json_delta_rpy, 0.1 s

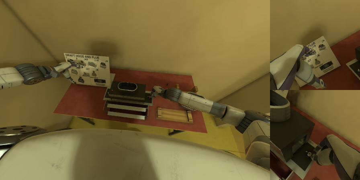R 474 -79 149, -8 30 -95, 97 25 0, 0, tips 15 42 124, 16 54 125, 7 45 63, -10 43 56, -22 42 51. L 469 431 333, 24 -19 -95, -97 3 -26, 96, tips 15 12 123, 21 -106 124, 4 -106 126, -12 -107 122, -28 -105 102. Base. Camera 119 9 776, 53 7 -84, 13 -99 0

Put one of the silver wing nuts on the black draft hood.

{"right": {"position": {"x": -0.1, "y": 0.2, "z": -0.9}}}
